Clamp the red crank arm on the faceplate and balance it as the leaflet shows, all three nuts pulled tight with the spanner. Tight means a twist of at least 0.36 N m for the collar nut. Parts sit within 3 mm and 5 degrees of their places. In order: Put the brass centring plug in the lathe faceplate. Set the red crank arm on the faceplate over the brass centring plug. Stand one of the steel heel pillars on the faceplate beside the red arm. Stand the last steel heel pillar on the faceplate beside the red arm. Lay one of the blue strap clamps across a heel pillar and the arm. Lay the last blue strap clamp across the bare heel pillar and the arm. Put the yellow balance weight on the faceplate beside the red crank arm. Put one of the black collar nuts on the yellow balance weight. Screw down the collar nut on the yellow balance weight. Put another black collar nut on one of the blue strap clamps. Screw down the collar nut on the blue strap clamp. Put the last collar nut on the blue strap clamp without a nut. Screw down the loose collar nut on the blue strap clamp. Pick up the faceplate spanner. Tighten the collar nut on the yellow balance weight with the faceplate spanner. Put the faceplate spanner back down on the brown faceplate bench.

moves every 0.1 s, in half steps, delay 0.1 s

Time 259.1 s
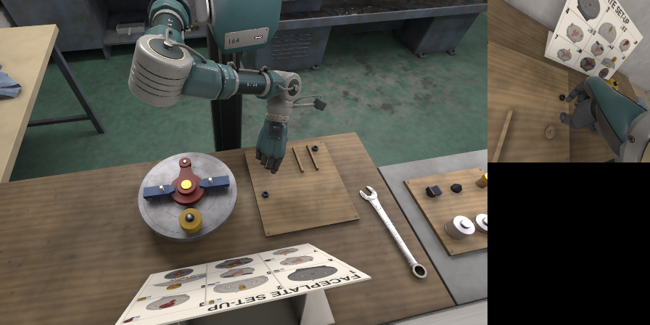C555 R525665366499600500489500401014t515526624i515568626m507544574r490540566l479539560e464581355

R548510540500462498500e522524501
R548510540500462500500e522532501
R548508540500462500500e528518504
R550510540500462498500e528506504
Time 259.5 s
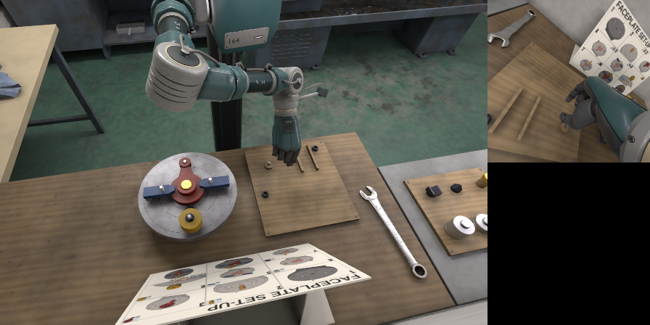C555 R534667373499600500515500401014t515526624i515568626m507544574r490540566l479539560e468584356

R550510540500462500500e533506508
R548512540500462500500e529514507
R548512540500462498500e519530505
R548510542500462498500e518532504
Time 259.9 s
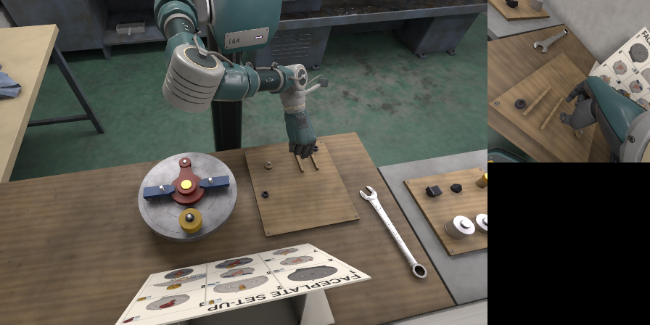C555 R546670382500600500545500411014t515526624i515568626m507544574r490540566l479539560e476588357

R546508541500462500500e519518505
R546508540500462500500e527502508
R549510538500462498500e530500511
R543508537500466498500
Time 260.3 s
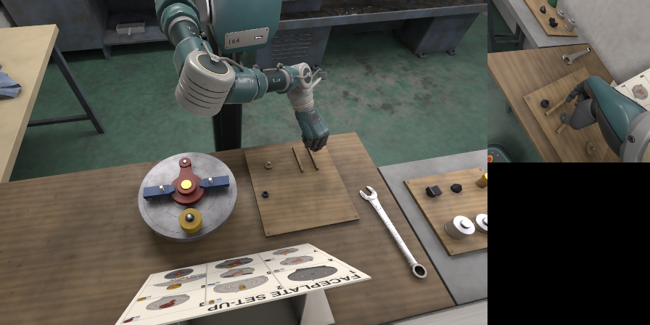C555 R555672389499600500566500425014t515526624i515568626m507544574r490540566l479539560e480590358

R534508531500472500500
R520504519500484500500
hold
hold
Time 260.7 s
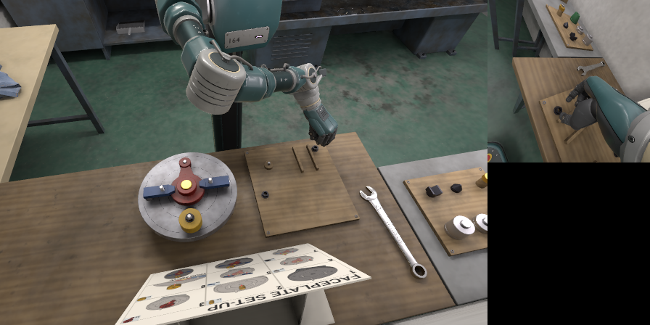C555 R561673395499600500578500437014t515526624i515568626m507544574r490540566l479539560e485590360

hold
hold
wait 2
R500500500
hold
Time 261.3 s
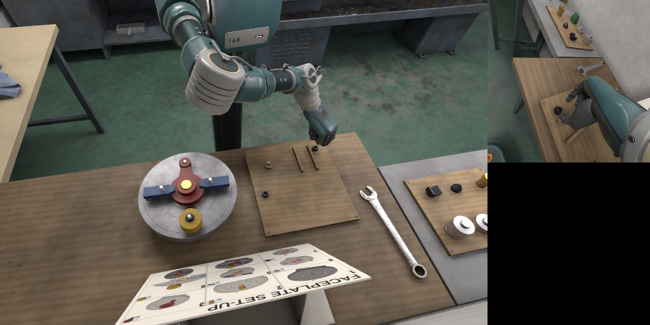C555 R561673394500600500578500437014t515526624i515568626m507544574r490540566l479539560e485590360

R500500502
hold
R500502502
R500514502e494526499
R499526504500502500500e490550498
R499530504e494548501
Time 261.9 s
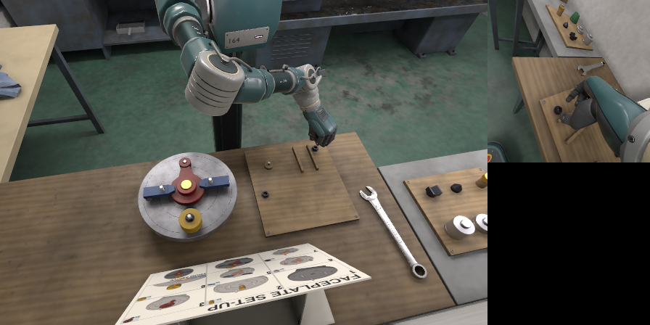C555 R561674394500600500578500437014t515526624i515568626m507544574r490540566l479539560e484592360

R500528502499502498500
R500526502
R500524502t500499500e494528501
R500514500e488530499
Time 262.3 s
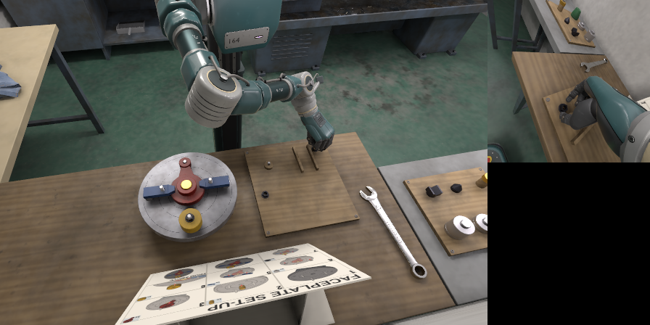C555 R561680395501600500577499436013t516527624i515568626m507544574r490540566l479539560e483600360

R498504500500500500500e488522499
Ri500501500e492516500
Rt498498500
hold
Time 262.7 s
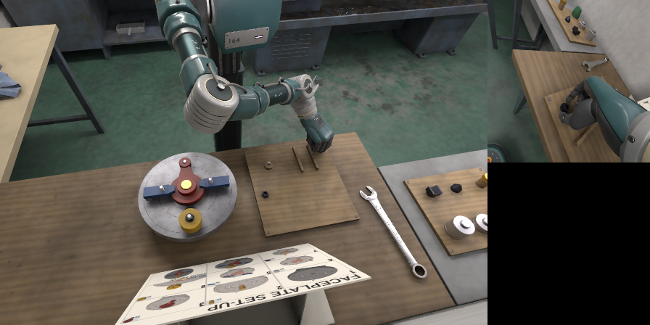C555 R561682394501600500577499436014t516527624i515567625m507544574r490540566l479539560e481606360

Rt498501500i500498500
Rt499504500i500495500
hold
Rt499504500i500494500
Rt499503500i501494500
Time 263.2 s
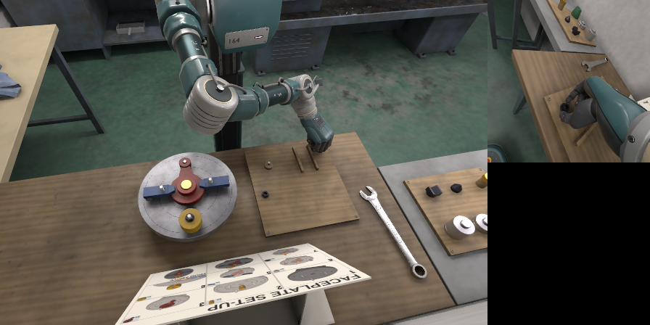C555 R561682394501600500577499436009t516530624i515565626m507544574r490540566l479539560e481606360

R500498502t499503500i501493499
R499494504t500504500i501492499
R499488504t500501500i500496499
R500482502t500506498i501494498m500500499r500500499l500500499
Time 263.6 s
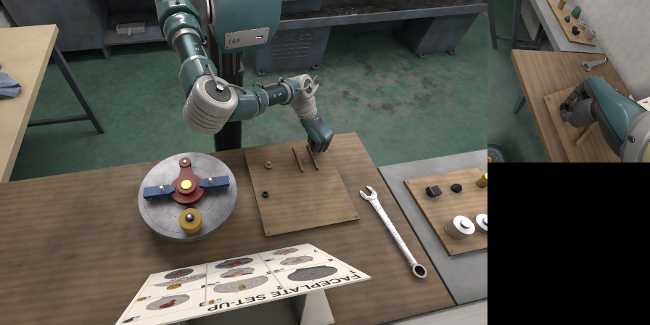C555 R561681394500600500577500436005t516531625i516560626m507544574r490540566l479539560e481605360

R500478502t500511496i501490496m500500497r500500497l501500497
R500476502t501512496i502489496
R500484502t500508498i501492498m500500497r500500497l501501497
R501492502t500504499i500495499m500500497r500500497l501500497
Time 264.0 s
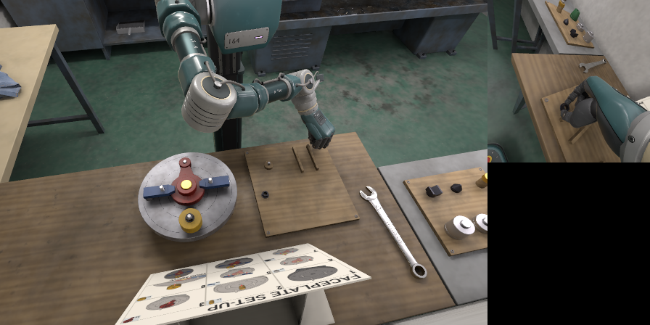C555 R561677394500600500577500436004t515532624i516560625m507544571r490540564l479539557e481603359

Ri500495499m500500497r500500497l500500498
Rm500500497r500501498l500501498
hold
Re492518500
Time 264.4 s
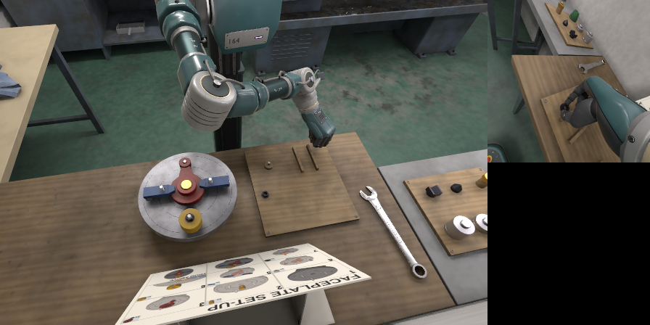C555 R561676394500600500577500436005t515532624i515560626m507544568r490540560l479540554e481602359

Re481544502
Re476558505
Re476560507
R498496500500498500500e474552506
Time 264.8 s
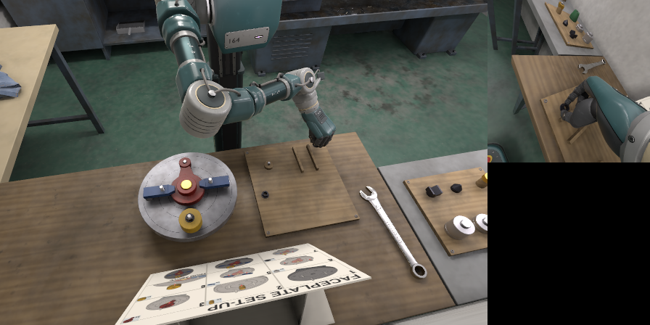C555 R561676394500600500577500436005t515532624i515560626m507544567r490541560l479540554e477610360

R487482495500492500500e466518496
R472470489500484500500
R454472479500474500500
R440480474500466500500
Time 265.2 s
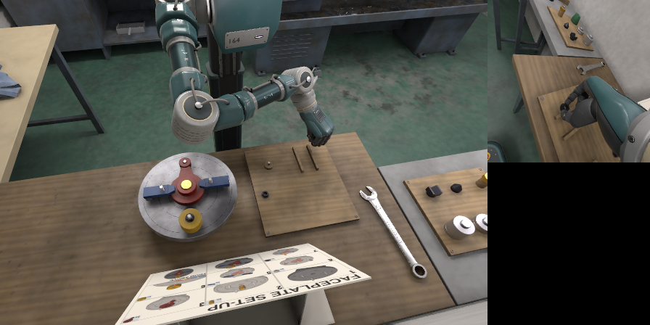C555 R558673393500600500581500441005t515532624i515560626m507544567r490541560l479540554e470614359

R437486471500464500500t501506498i501494498r499501499
R437488471500462500500t501505499e402450489
R437488471500462502500i501495499
R438486473500464500500t501507498i501494498
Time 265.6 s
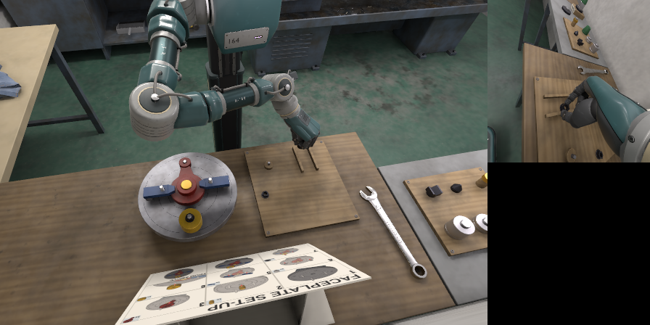C555 R543669385500600500595500468005t515532624i516560626m507544567r490541559l479540554e445602355

R439486471500464500500t501508498i501493498m500500499r500501499l500500499
R437486471500462500500t501509497i501492497m500500497r500501498l500501498
R439486471501462502500t501510497i502491497r500501498
R438488473501464502500t501511497i502489497r500501498
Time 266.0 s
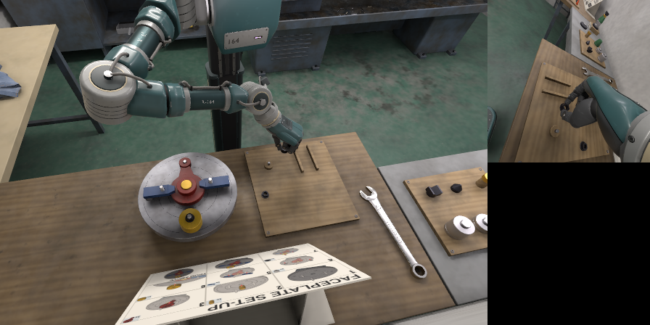C555 R529666379500600500600500495004t516532624i516560626m507544565r490542558l478541552e427590358

R439488471500464500500i502489496m500501498e439458525
R437486471500462500500l500500499e440478527
R437486471500462502500r500500499
R438486473500462502500
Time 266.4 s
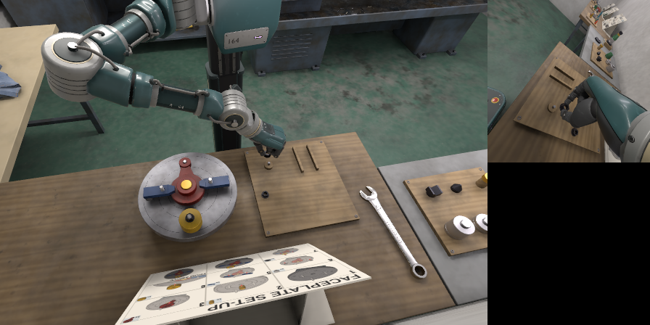C555 R516663373500600500598500519004t516532624i516559625m507545563r490543557l478541552e418584362

R438486475500462500500
R438486473500462500500
R437486473500460500500
R437486473500460502500
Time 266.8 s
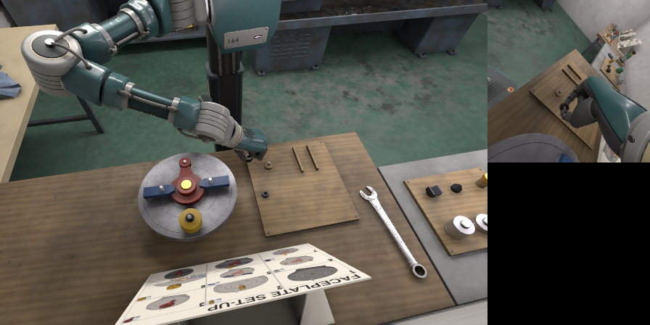C555 R503660366501600499589500545004t516532624i516559625m507545563r490543556l478541551e406588368

R438486473500462502500
R439486471500462502500
R439488471500462502500e490494508
R437488471500462502500e495490505
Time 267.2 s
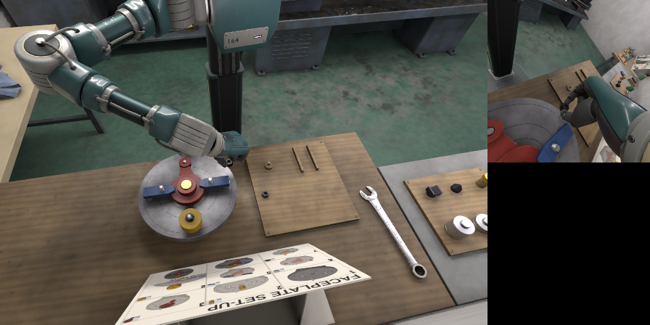C555 R487657359501600499571500571004t516532624i516559625m507545563r490543556l478541551e401589373

R437486473500462502500e495494505
R437484473500462502500e497494503
R439486471500462502500
R439488471499462504500
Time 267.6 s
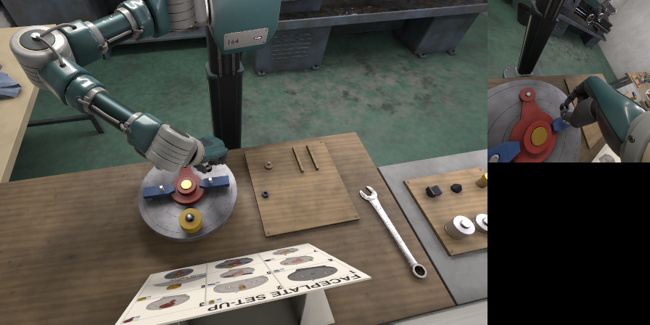C555 R475654353502600500551499586004t516532624i516559625m507545563r490543556l478541551e399588374

R437488471499462504500
R437488471499462504500e502488499
R437486473499462504500e502486499
R438488473499462504500e502492499
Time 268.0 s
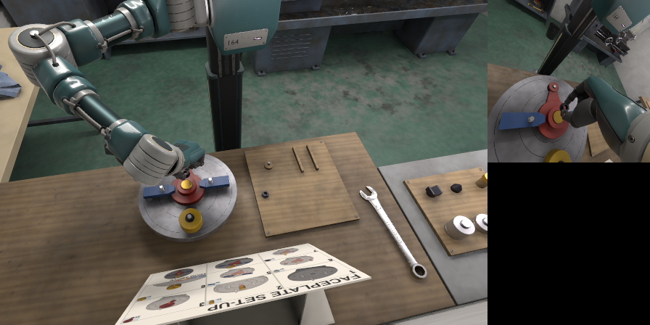C555 R459651346502600500522499598004t516532624i516559625m507545563r490543556l478541551e399586374

R444496475500466502500e502496499
R454504477498472501500
R470514487497482503500
R486522497499492504500t502512496i501490497
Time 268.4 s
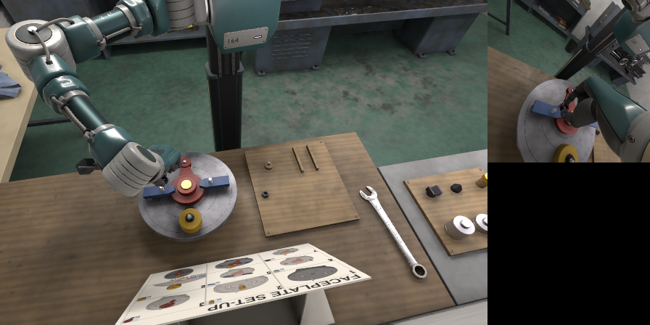C555 R448651340502600500499500600004t516532624i516559625m507545563r490543556l478541551e399586374

R496516499500496502500t502508498i500494499
Rt501505499i500496499m500499501r500500501l501500501
R501500502m500499502r500500502l501500502
Rt500504499m500499503r500499502
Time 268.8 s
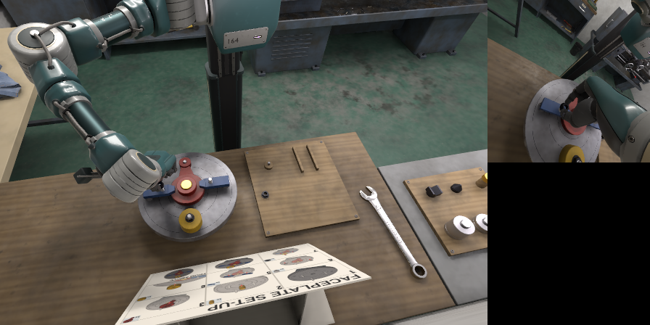C555 R447654340501600500497500600005t517533624i516561626m507545563r490543557l478541551e400587373

Rl500499502
hold
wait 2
R503498505
hold
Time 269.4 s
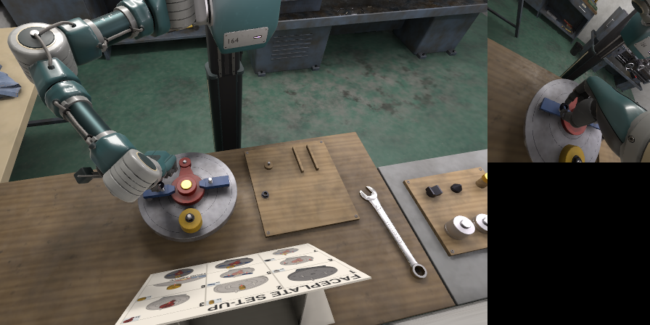C555 R447654340501600500497500600004t516532624i516561626m507544566r490542558l478540554e400587373

hold
hold
R501502502503500497500
R502508500506500493500
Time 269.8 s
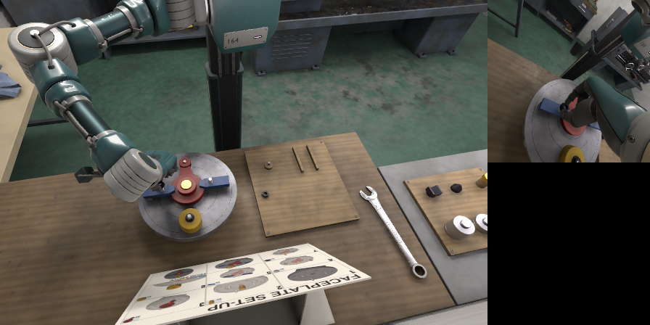C555 R447654340502600501497499600004t516532624i516561626m507544566r490542558l478540554e400587373

R504510501505500495500
R503510503
R503510503
R501510504
